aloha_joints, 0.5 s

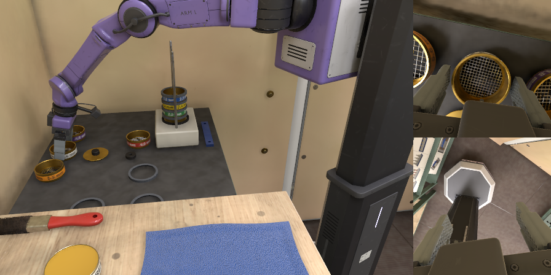R joints 154 31 56 136 -23 -74 77, 290 -80 1126, 0 0 -100, 34 -94 0, 94. L joints 92 52 8 45 -14 -40 45, 462 701 809, 9 23 -97, 93 -37 0, 88. Torso joints 826. Base. Camera -528 729 1339, 76 -42 -49, -48 -88 -1
[1.607, 0.907, 0.144, 0.790, -0.244, -0.703, 0.782, 0.94, 2.694, 0.538, 0.976, 2.376, -0.409, -1.284, 1.343, 1.00, 0.826, 0.000, 0.000, 0.000]

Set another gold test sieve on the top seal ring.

[1.680, 0.911, 0.096, 0.849, -0.273, -0.691, 0.802, 0.71, 2.695, 0.538, 0.976, 2.376, -0.409, -1.284, 1.343, 1.00, 0.826, 0.000, 0.000, -0.001]
